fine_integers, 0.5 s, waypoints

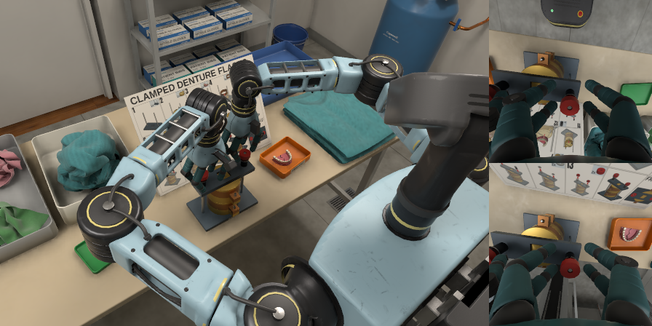R 505 -64 184, 0 0 -100, 12 -99 0, 39, tips 19 -28 131, 19 28 131, -19 28 131, -19 -28 131. L 474 66 186, 0 0 -100, -9 100 0, 40, tips 19 28 131, 19 -28 131, -19 -28 131, -19 28 131. Base. Camera -21 401 900, 50 -46 -74, -62 -78 7
50544,-6355,18406,31321,1825,-76,3949,1858,-2789,13123,1857,2780,13091,-1857,2797,13079,-1857,-2826,13093,47398,6617,18563,-1355,31350,45,4004,1890,2817,13144,1857,-2807,13093,-1857,-2826,13112,-1857,2816,13106,0,0,0

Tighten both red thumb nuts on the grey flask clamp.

50523,-6190,18376,31218,3226,17,3457,1857,-2197,13125,1857,2186,13090,-1857,2251,13076,-1857,-2229,13090,47380,6451,18563,-2668,31289,33,3486,1888,2175,13145,1857,-2211,13090,-1857,-2229,13109,-1857,2220,13103,4,11,0
